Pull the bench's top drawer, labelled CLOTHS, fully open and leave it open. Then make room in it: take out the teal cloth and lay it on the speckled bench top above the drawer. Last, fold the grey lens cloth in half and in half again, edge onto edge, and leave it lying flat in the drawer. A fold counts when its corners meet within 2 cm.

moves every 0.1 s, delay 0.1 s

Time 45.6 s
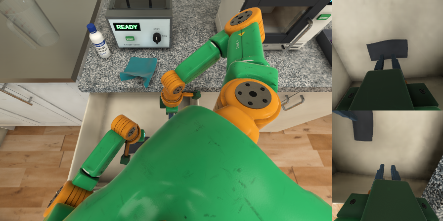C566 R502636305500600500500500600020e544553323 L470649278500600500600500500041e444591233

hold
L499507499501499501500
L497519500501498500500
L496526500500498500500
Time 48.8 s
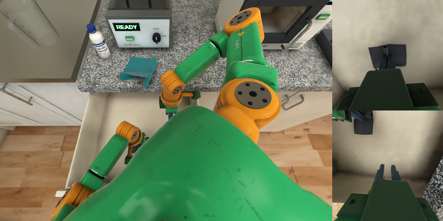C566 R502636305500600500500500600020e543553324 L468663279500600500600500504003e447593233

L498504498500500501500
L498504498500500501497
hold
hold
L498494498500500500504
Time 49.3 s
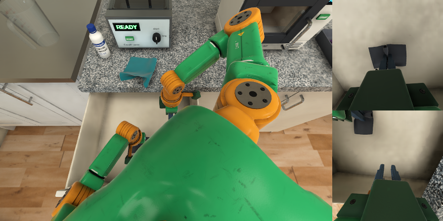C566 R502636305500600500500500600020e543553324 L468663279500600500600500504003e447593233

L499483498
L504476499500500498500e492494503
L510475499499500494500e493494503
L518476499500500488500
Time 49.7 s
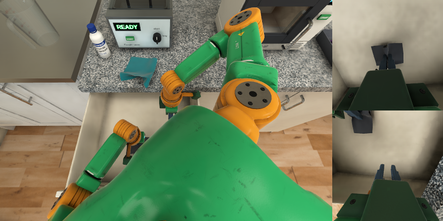C566 R502637305500600500500500600020e543553323 L469655278502600501600498504003e445592232

L525478499500500484500
L528484499500500482500
L528491500500500481500
L528497500500500481500
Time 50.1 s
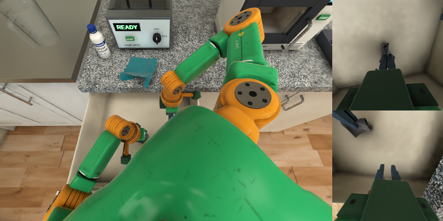C566 R502637305500600500500500600020e543553323 L480647279525597501597475504003e444592231

L527501499501500481500
L525502499501500481500
L521503499501500482500
L510508499501500484500
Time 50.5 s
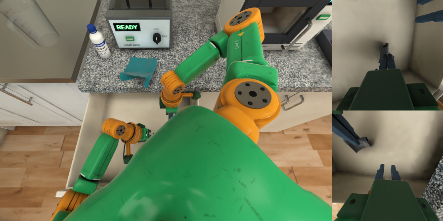C566 R502637305500600500500500600020e543554323 L491647279551586501586449503003e447595229

L498512499501500486500
L489513499501499490500
L484513499501499494500
L483512498501500497500
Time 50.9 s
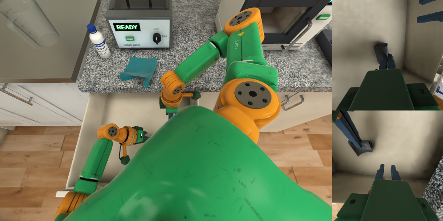C566 R502637305500600500500500600020e543554323 L491652279566575502575434503003e446595228

L482511498500500498500
L482510498
L482508499500500500500
L482508499
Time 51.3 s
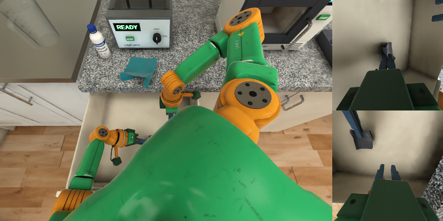C566 R502637305500600500500500600020e543554323 L482657279570572503572430503003e445592231

L483507498
L489504498
hold
hold
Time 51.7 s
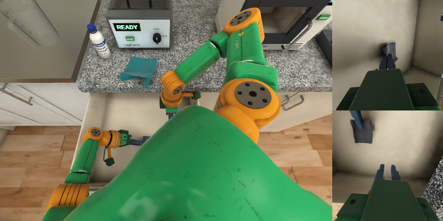C566 R502637305500600500500500600020e544553323 L476659279570572503572430503003e444591233

hold
L501500499500500500519
hold
L500499499
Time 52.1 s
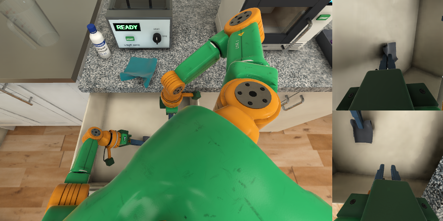C566 R502637305500600500500500600020e543554323 L476660279569572502572431503003e444591234

hold
hold
hold
hold
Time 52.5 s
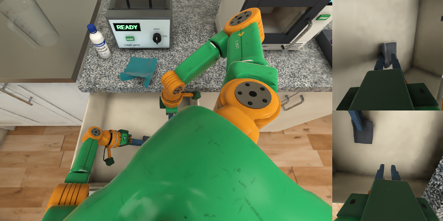C566 R502637305500600500500500600020e543554323 L476659279569572502572431503021e444591234

hold
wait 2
L494495498
L488489498
L487484498
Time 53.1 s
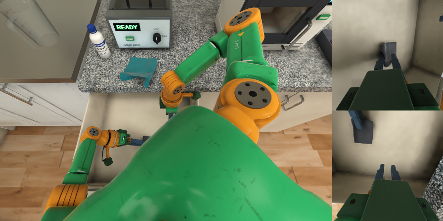C566 R502637305500600500500500600020e543554323 L474657279569572502572431503022e442591232

L488481498500500502500
L491480498500500508500
L494479499500500513500
L497478499499500515500
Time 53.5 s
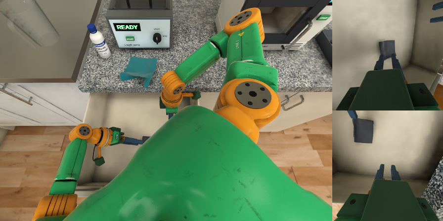C566 R502637305500600500500500600020e544553323 L469648279560580503580440503022e437591227

L498477499499500516500
L497477498499500516500
L497478499500501514500
L498486499500501509500
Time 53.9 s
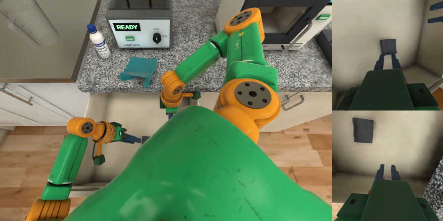C566 R502637305500600500500500600020e543554323 L468640278542591502591458504022e435590226

hold
hold
hold
L508512497
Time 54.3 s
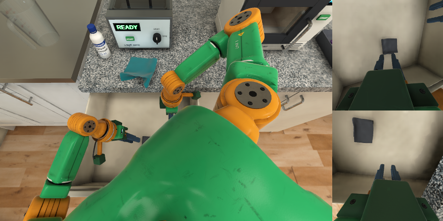C566 R502637305500600500500500600020e543553323 L468637278537593501593463503022e434589228

L516525495
L518530494
L517529495
L515527495
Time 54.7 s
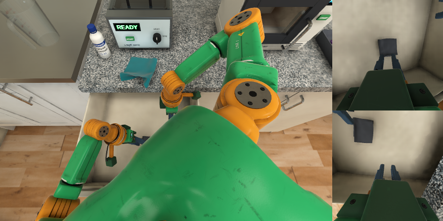C566 R502637305500600500500500600020e543554323 L475650277537593501593463503022e440593226

L512525496
L507520497
L502514498
L498508499
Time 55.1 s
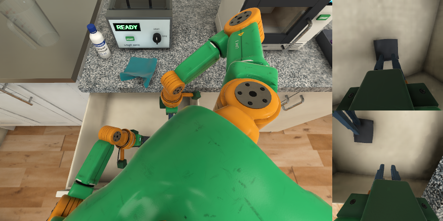C566 R502637305500600500500500600020e543554323 L478659276537593501593463503022e443594226

L495504499
L493502499
L493501499
L495500499
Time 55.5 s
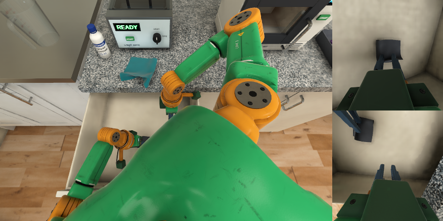C566 R502637305500600500500500600020e543554323 L476660276537593501593463503022e443594226

hold
hold
hold
L500496498
L499492498
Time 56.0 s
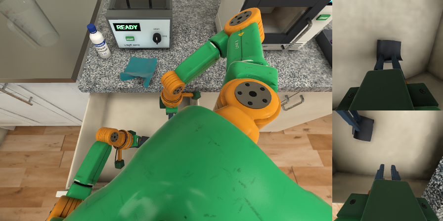C566 R502637305500600500500500600020e543553323 L475660276537593501593463503022e442594225

L497486499
L495480499
L493474499e487493501
L491470499
